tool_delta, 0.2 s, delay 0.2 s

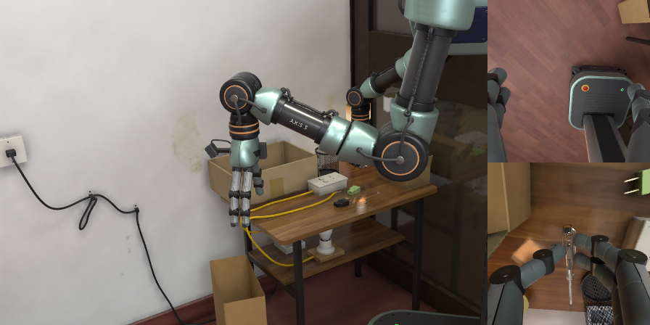R 341 724 1819, 0 100 1, -80 0 -60, 8, tips 0 -13 145, 12 13 146, -12 12 146. L -26 500 1074, 0 100 0, 29 0 96, 126, tips 0 75 145, 12 -74 147, -12 -74 147. Camera 781, -3 36 93, 100 8 0

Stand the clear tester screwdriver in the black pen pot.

R501506488499500504492t500511496i500492497m500492497 L501500500500500500500
